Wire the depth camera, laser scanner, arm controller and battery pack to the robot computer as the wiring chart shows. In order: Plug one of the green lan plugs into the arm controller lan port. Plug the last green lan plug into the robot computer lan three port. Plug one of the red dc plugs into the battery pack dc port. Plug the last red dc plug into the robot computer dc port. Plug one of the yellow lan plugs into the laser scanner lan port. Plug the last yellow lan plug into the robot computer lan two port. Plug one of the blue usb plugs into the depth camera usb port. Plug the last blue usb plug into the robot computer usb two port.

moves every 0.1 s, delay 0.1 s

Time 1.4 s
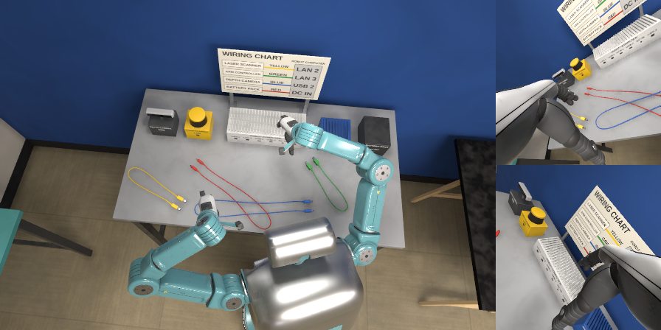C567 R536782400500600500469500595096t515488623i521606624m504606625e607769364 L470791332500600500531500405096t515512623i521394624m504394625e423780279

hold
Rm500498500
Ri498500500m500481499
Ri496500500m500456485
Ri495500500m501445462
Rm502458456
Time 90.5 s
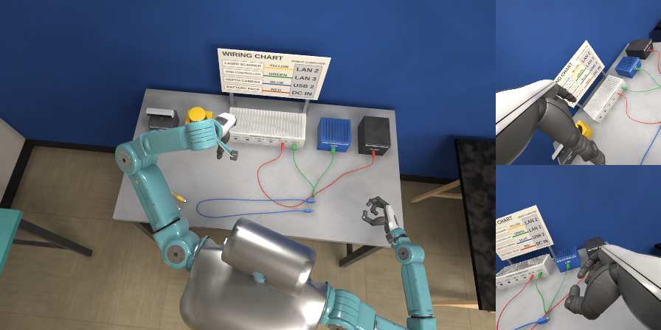C567 R608812343426550544549496587008t518530606i518564608m507543574e629793228 L485735374500600500465500406072t515512623i515395624m506456575e420732358

hold
hold
hold
hold
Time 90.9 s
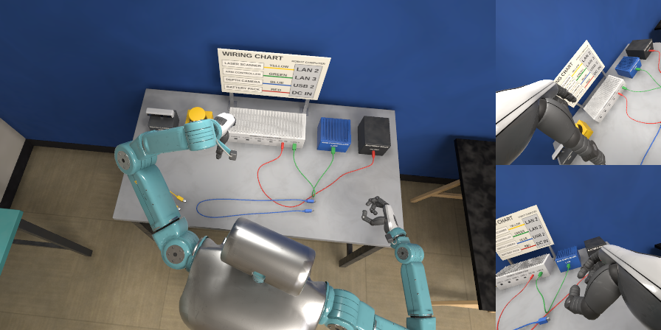C567 R608812343426550544549496587008t518530606i518564608m507543574e629793229 L485735374500600500465500406072t515512623i515395624m506456575e420732358

hold
L500501500
L501503501499501500500
L501505501497503499500
L502507502496504499500e501508504
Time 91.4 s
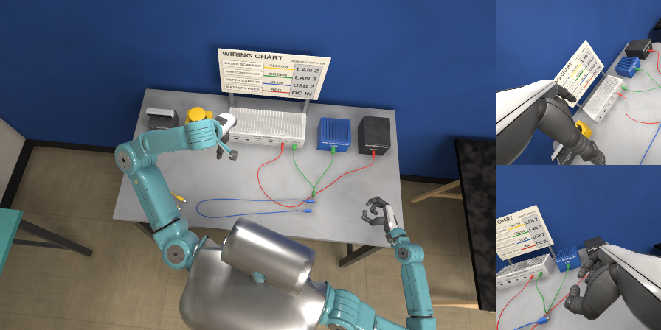C567 R608812343426550544549496587008t518530606i518564608m507543574e629793229 L485736374500600499464499407072t515512623i515395624m506456575e420733358

L502508502495505499500e502511506
L503511503494506499500e502514507
L503513503493506498500e500515506
L502515503492507498500e499518506
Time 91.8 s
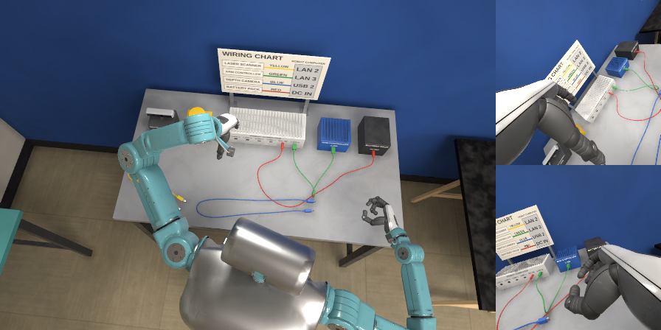C567 R608812343426550544549496587008t518530606i518564608m507543574e629793229 L486740375501600491457492410072t515512623i515395624m506456575e420737360

L502516503491508497500e500522507
L503518504490509496500e500524507
L502519505489509495500e499525506
L501521504489509494500e498526504
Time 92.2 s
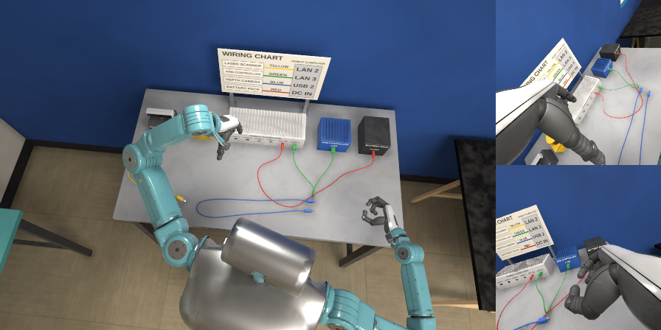C567 R608812343426550544549496587008t518530606i518564608m507543574e629793229 L488747376504597477446483418072t515512623i515395624m506456575e421745363

L500523504489509494500e499529504
L499523505489509493500e497531502
L497524505488509492500e496533500
L495526505488508491500e496536498
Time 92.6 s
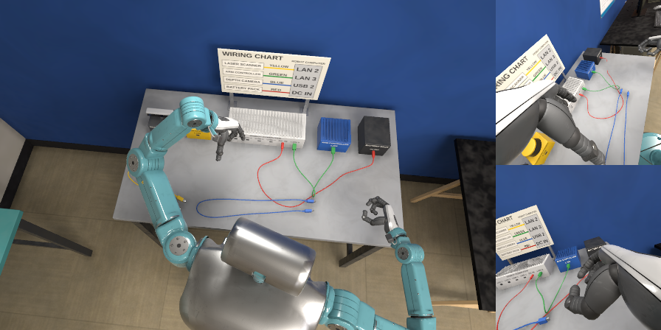C567 R608812343426550544549496587008t518530606i518564608m507543574e629793229 L488756377510592461434477429072t515512623i515395624m506456575e420757365

L494526505488508490500e494535495
L493527505488507489500e492535492
L491528505488505488500e490535489
L488529505489504488500e490535487
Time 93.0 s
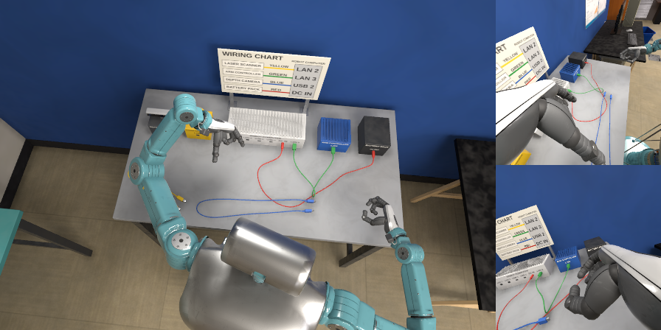C567 R608812343426550544549496587008t518530606i518564608m507543574e629793229 L485766378518581444423476441072t515512623i515395624m506456575e417772363

L486529505490503487500e489533484
L484529504490502487500e488532481
L482530504491500487500e487529479
L479531504492498488500e486527476
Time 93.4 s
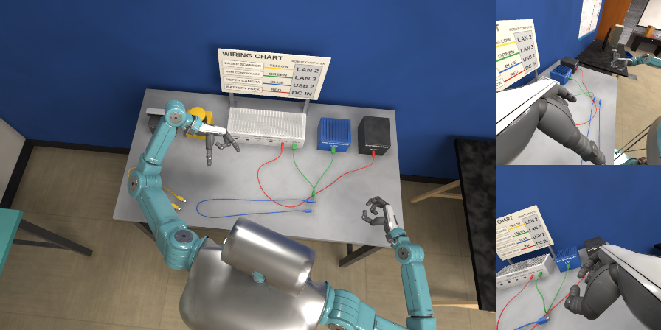C567 R608812343426550544549496587008t518530606i518564608m507543574e629793229 L480778380530567432417483447072t515512623i515395624m506456575e412786356

L477530503493497488500e485525474
L475530502493496489500e485522473
L473530501494494490500
L472528500495493491500
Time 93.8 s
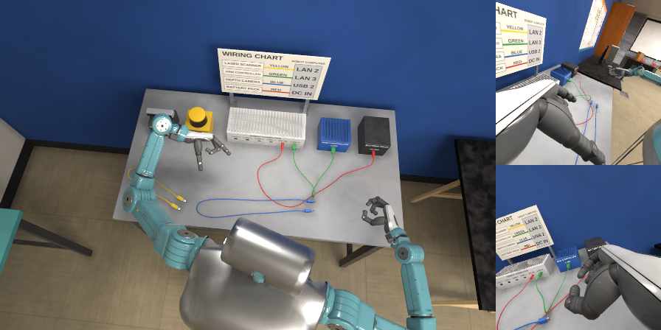C567 R608812343426550544549496587008t518530606i518564608m507543574e629793229 L470790381544553428418492444072t515512623i515395624m506456575e406797345

L471527498497493492500
L470526498497492493500e484508470
L469526497498491495500e483503470
L468523496499491496500e484501471
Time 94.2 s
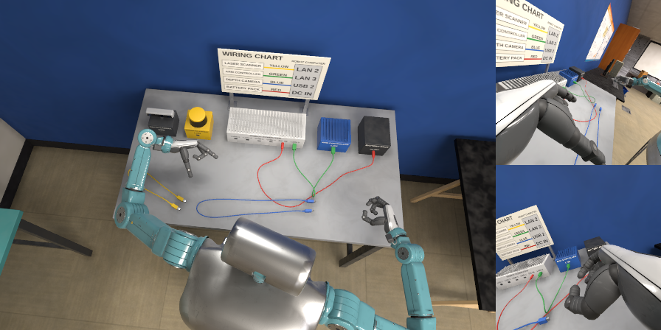C567 R608812343426550544549496587008t518530606i518564608m507543574e629793229 L458801380559544432425499434072t515512623i515395624m506456575e400802333

L467521495500491497500e485499473
L468519495500491498500e486497474
L469517494500492499500e487495476
L470515494501492500500e488493477
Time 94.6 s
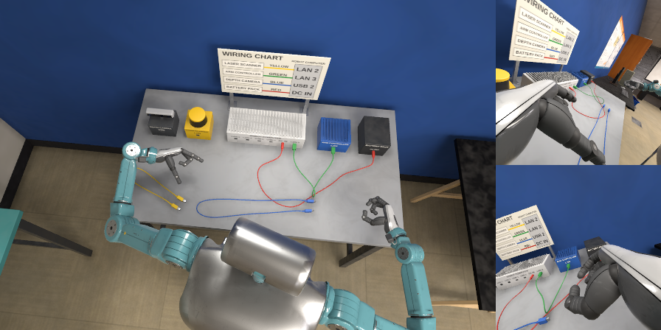C567 R608812343426550544549496587008t518530606i518564608m507543574e629793229 L445810379569541441434502425072t515512623i515395624m506456575e393802321

L471514494501492501500e488492479
L472511494502493501500e489491481
L474509494502494502500e490490483
L476507494502494502500e492490485
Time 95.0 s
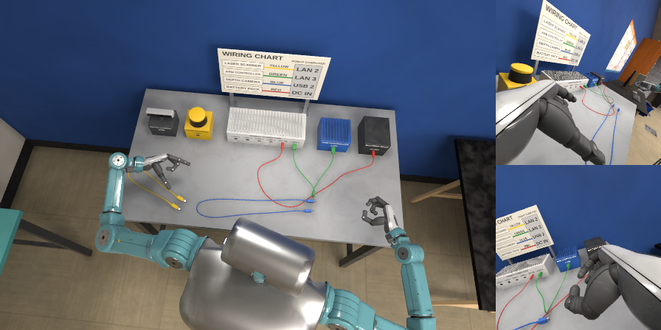C567 R608812343426550544549496587008t518530606i518564608m507543574e629793229 L433815376575543450443503418072t515512623i515395624m506456575e388799312

L478507494501494502500e493490486
L480505495501495502500e494491488
L483504496501496503500e494491491
L485503497502497503500e495492492
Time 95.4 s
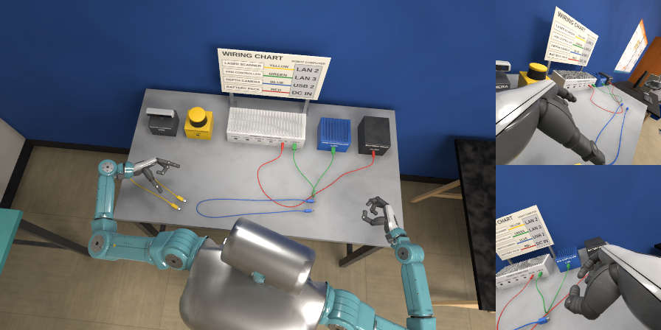C567 R608812343426550544549496587008t518530606i518564608m507543574e629793229 L424818374578546457450503413072t515512623i515395624m506456575e385795306

L488502497501497502500e496493494
L490501497501498501500e497494495
L493501498501499501500e498496497
L495501499501499501500e499498497
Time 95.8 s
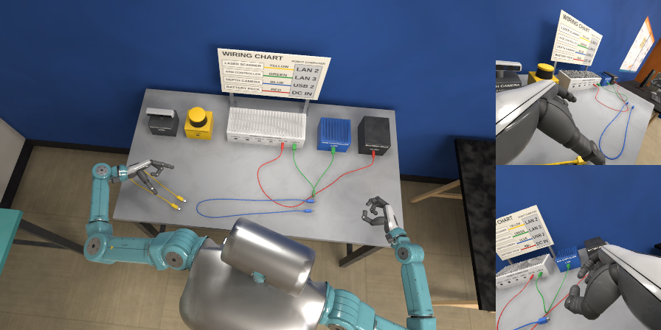C567 R608812343426550544549496587008t518530606i518564608m507543574e629793229 L419819373578549461453504412072t515512623i515395624m506456575e384792303

hold
hold
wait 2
L500503500t500495502i500511502
L500507500t500489502i500517502
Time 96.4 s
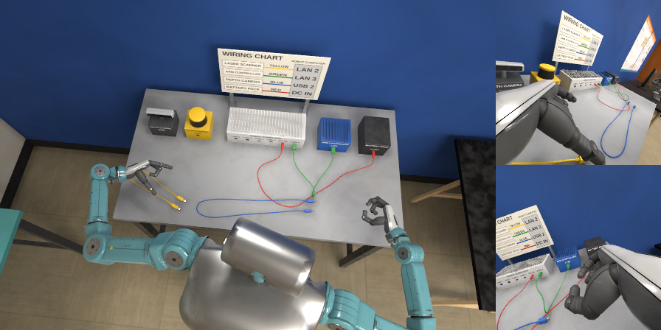C567 R608812343426550544549496587008t518530606i518564608m507543574e629793229 L418819373578550462454504411072t515512623i515395624m506456575e383792302

L499512500t500489501i500516501
L499515500t500488500i500511500
L500518500t500490500i500511500
L500519500t500489500i500512500
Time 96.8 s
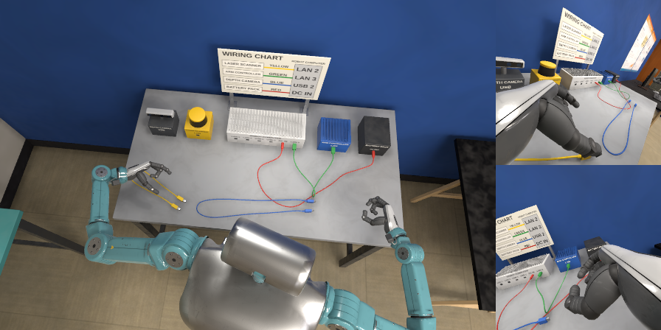C567 R608812343426550544549496587008t518530606i518564608m507543574e629793229 L418823373578550462454504411050t515500625i515413625m506456575e384793303

L500520500t500489500i500511500
L500520500t500490500i500512500
L500520500t500490500i500506500e502504504
L500520500t500491500i500506500
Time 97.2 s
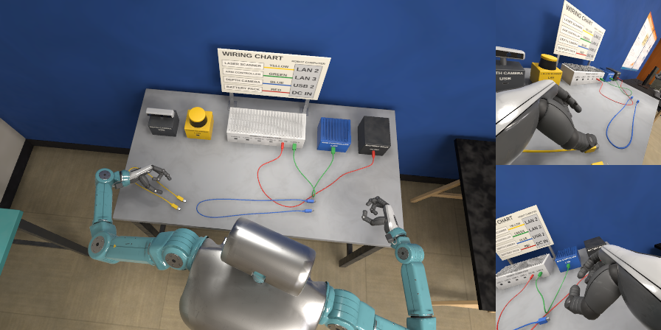C567 R608812343426550544549496587008t518530606i518564608m507543574e629793229 L418831373578550462454504411030t515487625i515427626m506456575e386796304

L499520500t500490500
L500520499t500498499i500507499m500500499
L500518499t501488497i502516496m500500497
L500515500t500497500i499500500m501500500
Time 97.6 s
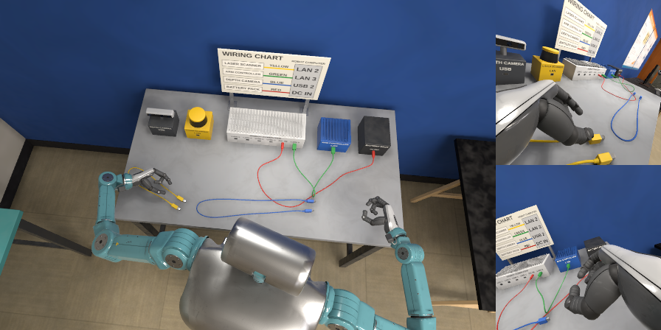C567 R608812343426550544549496587008t518530606i518564608m507543574e629793229 L418840373578550462454504411017t515477625i515433626m506456574e387799306

L500511501t500492499i500504499m500500499
L500508500t499502501i499491502m500500502
hold
hold
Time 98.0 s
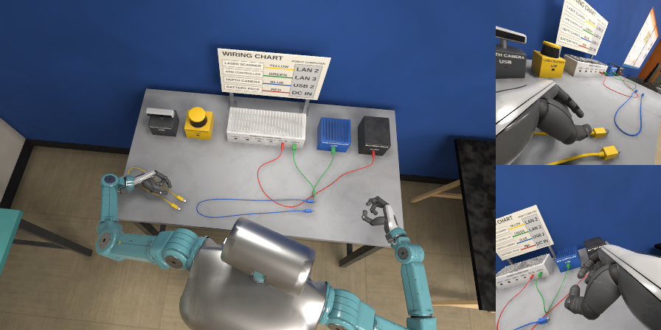C567 R608812343426550544549496587008t518530606i518564608m507543574e629793229 L418845373578550462454504411008t516471624i516438624m506456573e389801307

hold
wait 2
L500500500499500500500
L499500500
hold
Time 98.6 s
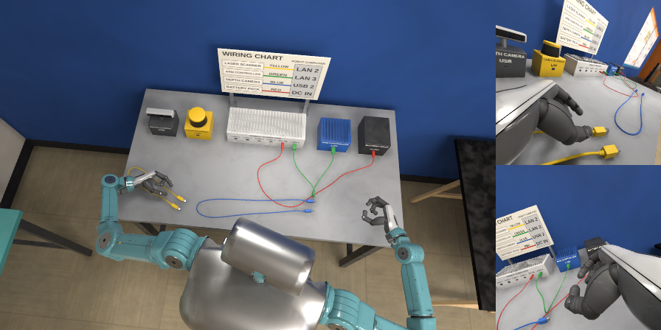C567 R608812343426550544549496587008t518530606i518564608m507543574e629793229 L418845373578550462454503411014t515474624i516433626m506456575e389801307

hold
hold
L508503496
L515507491
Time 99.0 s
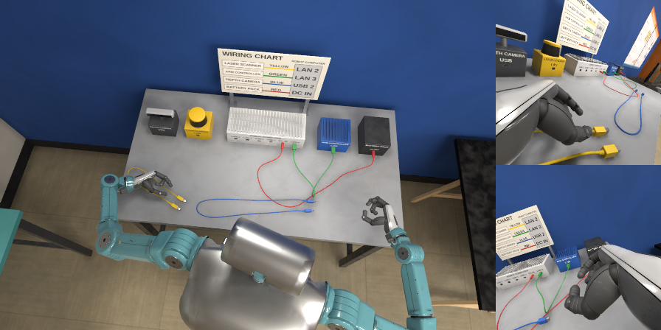C567 R608812343426550544549496587008t518530606i518564608m507543574e629793229 L418845373578550461454503411014t515474624i516433626m506456575e389801308

L520511488501500500500
L520513488
L516513490e503505490
L511512493
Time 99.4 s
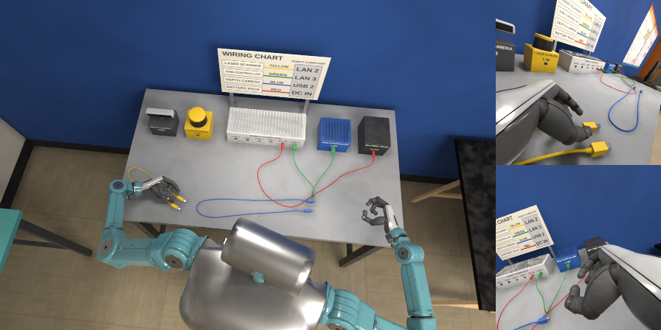C567 R608812343426550544549496587008t518530606i518564608m507543574e629793229 L426850368578550462454504411014t515474624i516433626m506456575e390804302

L507511496
L505509498
hold
hold
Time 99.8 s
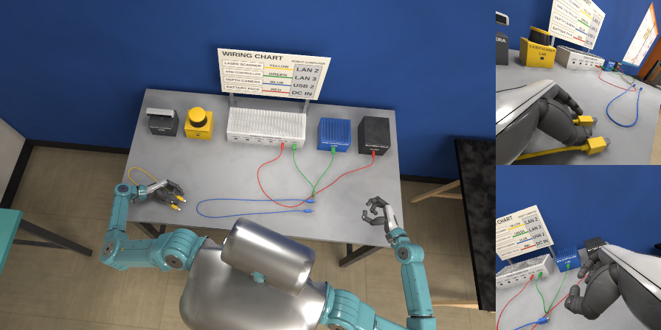C567 R608812343426550544549496587008t518530606i518564608m507543574e629793229 L429854367578550462454504411014t515474624i516433626m506456575e391806300

hold
Lt500495500i500506500
hold
Li500506500
Lt500496500i501506500
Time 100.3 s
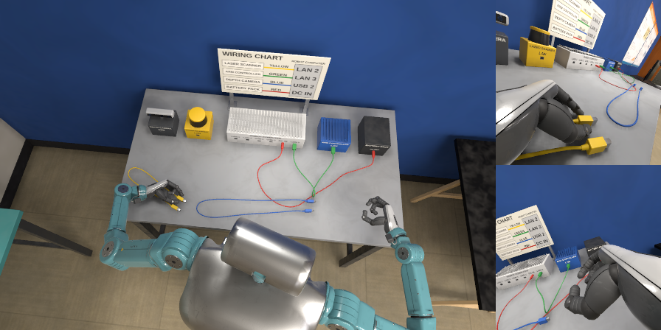C567 R608812343426550544549496587008t518530606i518564608m507543574e629793229 L429854367578550462454504411008t515470624i516437626m506456575e391806300

Li501506500
Lt500496500i501507500
Lt500499500i500504499
Lt500493498i501508497m500500498
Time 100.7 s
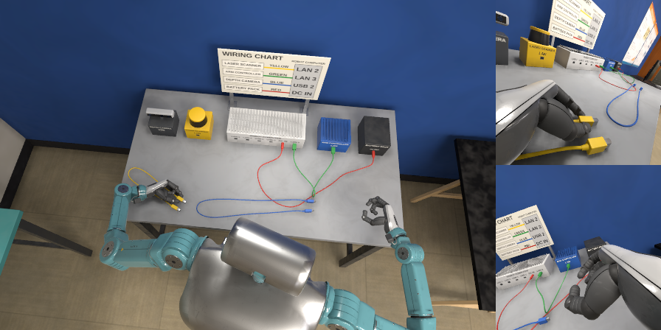C567 R608812343426550544549496587008t518530606i518564608m507543574e629793229 L429854367578550462454504411004t516468625i516442627m506456575e391806300

Lt501488496i502512495m500500497
Lt501486495i502512495m500500497
Lt501485495i502513495m500500497
Lt501486496m500500497
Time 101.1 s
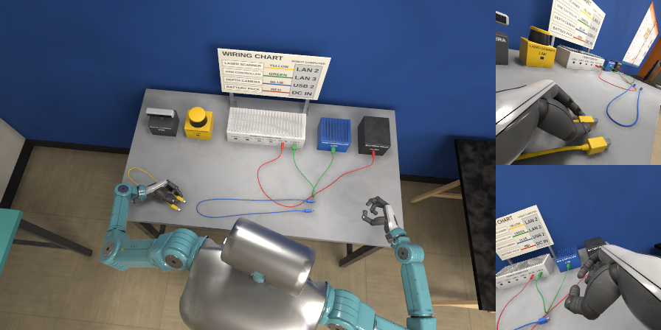C567 R608812343426550544549496587008t518530606i518564608m507543574e629793229 L429854367578550462454504411002t515467624i516443626m506456572e391806300

L500499500i502514495m500500497
L500495500m500500497
L500489500
L501483500m500500497
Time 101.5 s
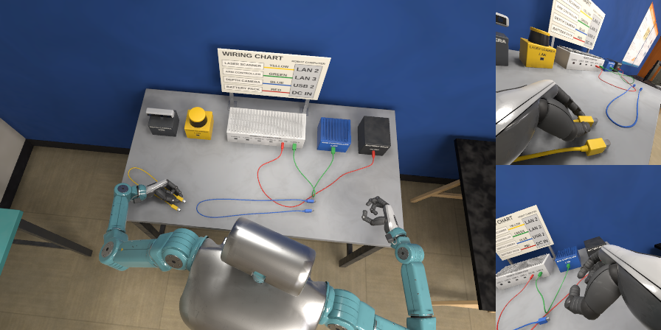C567 R608812343426550544549496587008t518530606i518564608m507543574e629793229 L429852367578550462454504411002t515467624i516443626m506456568e391806300

L500479500
L500479499m500500497
L500483499
L500489500m500499497
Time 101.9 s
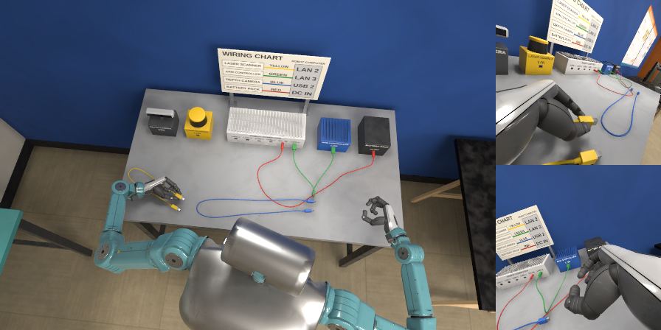C567 R608812343426550544549496587008t518530606i518564608m507543574e629793229 L429844366578550462454504411002t515467624i516443626m506456565e389802298

L500494501
L500497500
hold
hold
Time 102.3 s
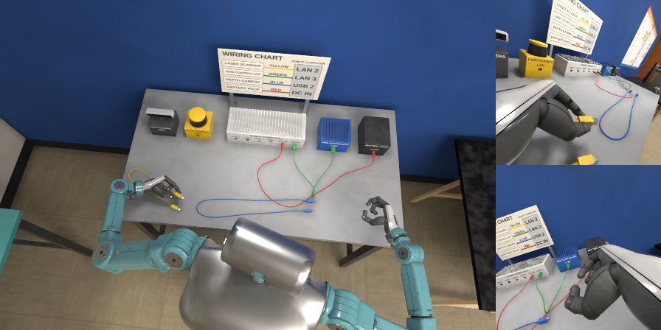C567 R608812343426550544549496587008t518530606i518564608m507543574e629793229 L429842367578550462454504411002t515467624i516443626m507455563e388801297

hold
L501498502497496502500
L501495505494491504500e494489492
L502492509490486505500e491484490
L504490512487482505500e490481490
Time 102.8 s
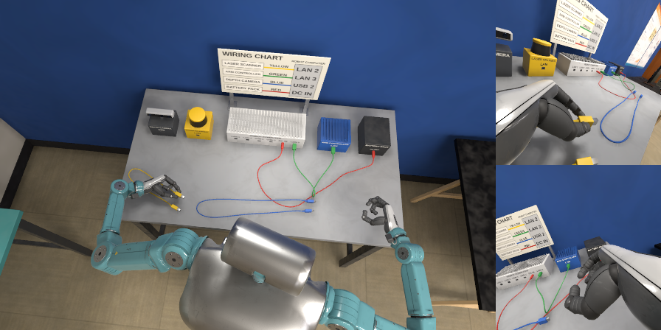C567 R608812343426550544549496587008t518530606i518564608m507543574e629793229 L429841368579551464459499409002t515467624i516443626m507455563e387799295

L505489516484478505500
L506490520482475505500
L507492522480474503500e492480503
L508494523480474501500e496489507
